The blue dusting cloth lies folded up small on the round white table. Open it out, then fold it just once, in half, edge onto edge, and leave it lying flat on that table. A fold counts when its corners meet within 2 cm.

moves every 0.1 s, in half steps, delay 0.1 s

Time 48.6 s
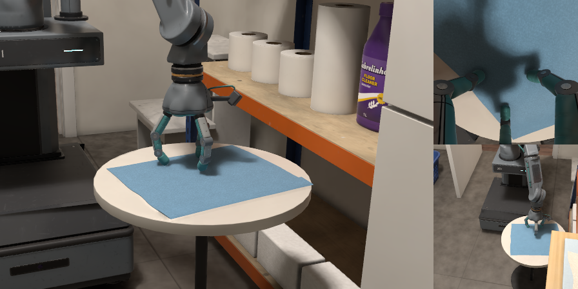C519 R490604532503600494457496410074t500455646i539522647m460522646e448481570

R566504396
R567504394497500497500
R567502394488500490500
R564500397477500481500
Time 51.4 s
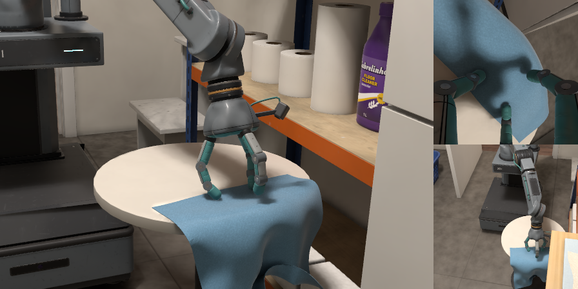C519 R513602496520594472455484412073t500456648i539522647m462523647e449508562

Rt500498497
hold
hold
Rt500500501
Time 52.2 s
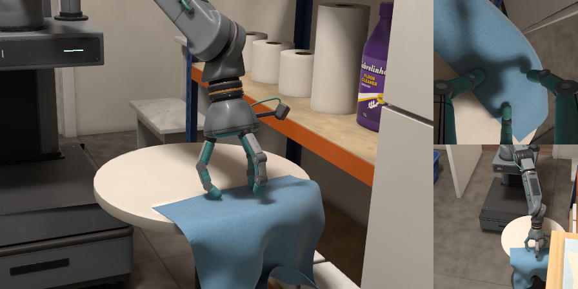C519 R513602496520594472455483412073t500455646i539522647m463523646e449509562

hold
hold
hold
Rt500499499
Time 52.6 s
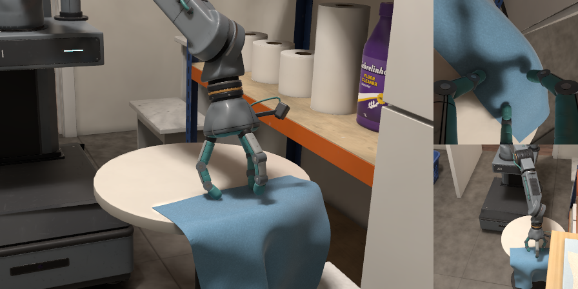C519 R513602496520594472455484412073t500456648i539522647m463523647e449508562

Rt500498498
Rt500497497
hold
hold
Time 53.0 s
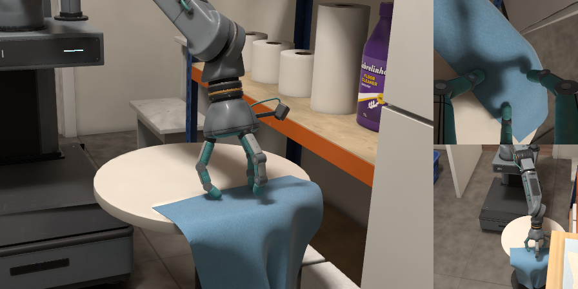C519 R513602495520594472455483412073t500454645i539522647m464523646e449509562

Rt500501501
hold
Rt500502502
Rt500503503
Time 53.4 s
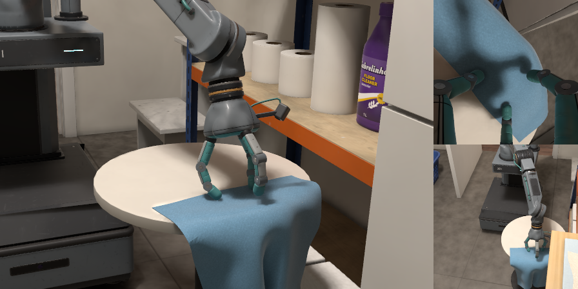C519 R513602496520594471455483412073t500454646i539522647m464523646e449509562

Rt500503503
hold
hold
Rt500500499
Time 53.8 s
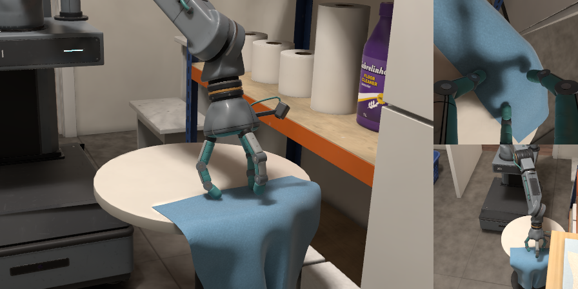C519 R513602496520594472455484412072t500456648i539522647m462523647e449508562

Rt500499498
Rt500498496
Rt500497496
hold
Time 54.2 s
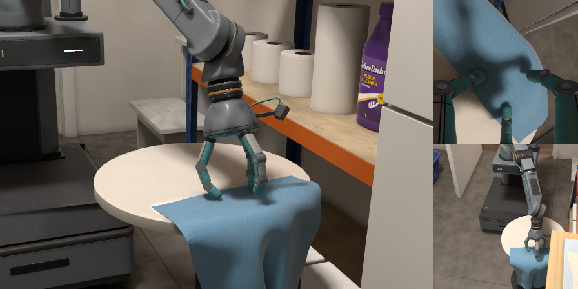C519 R513602496520594472455483412073t500455645i539522647m464523646e449509562

Rt500500501
hold
Rt500502503
hold
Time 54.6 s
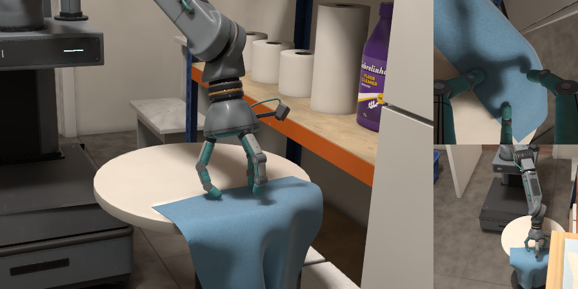C519 R513603496519594471455482412073t500454645i539522647m464523646e449509562

Rt500502503
hold
hold
hold
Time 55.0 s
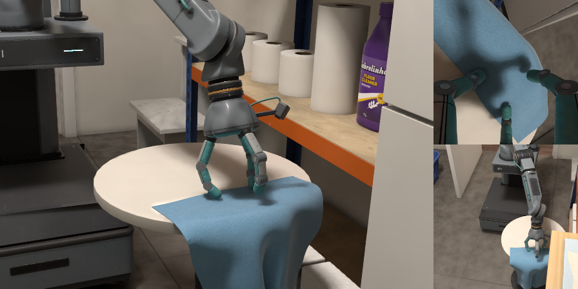C519 R513602496520594472455484412073t500456648i539522647m463523647e449508562

Rt500499499
Rt500498498
Rt500497496
Rt500497496
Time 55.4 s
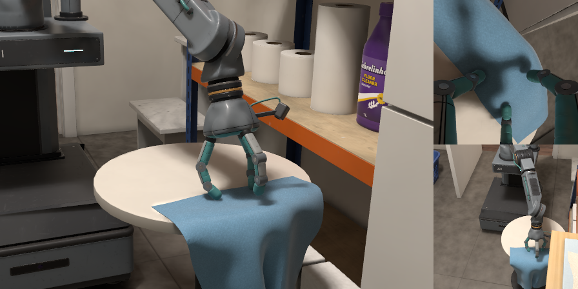C519 R513602496520594472455483412073t500455647i539522647m463523646e449509562

Rt500498498
Rt500500502
Rt500502503
hold
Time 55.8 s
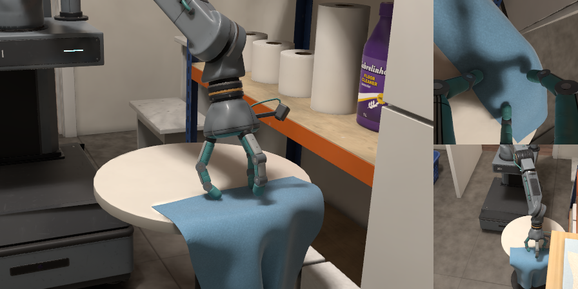C519 R513603496519594471455482412074t500453645i539522647m464523646e449509562

Rt500503502
R493504505502500501500t500503502
R486506517506500505500t500504502
R472508534514500511500t500503501
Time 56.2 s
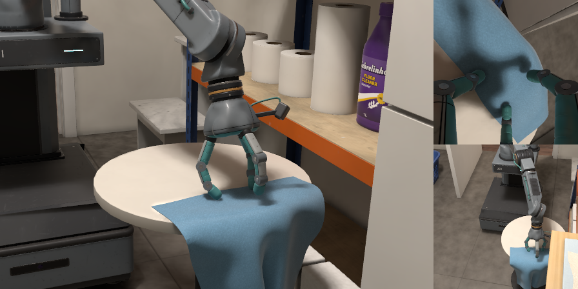C519 R513602496520594472455483412072t500456647i539522647m463523647e449508562

R456510557523500519500t500499500
R443512575531500523500t500494499
R433512590532500524500t500489498
R427510598529500521500t500488497
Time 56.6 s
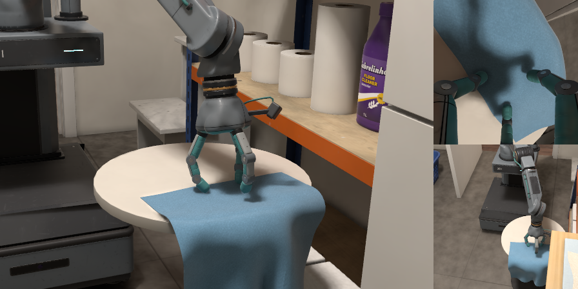C519 R507603505512598484456490411071t500458647i539522647m464524646e449505562

R425508604t500489498
R422506607t500500501
R421504608t500506502
R422504604
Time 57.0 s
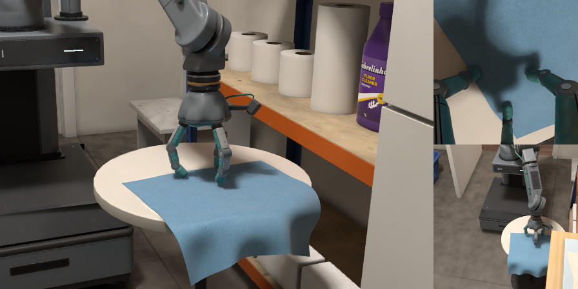C519 R496604521504600493457495410076t500449645i539522647m466524646e449493565

R427504598t500504501
R435504584
R449504567
R465504546
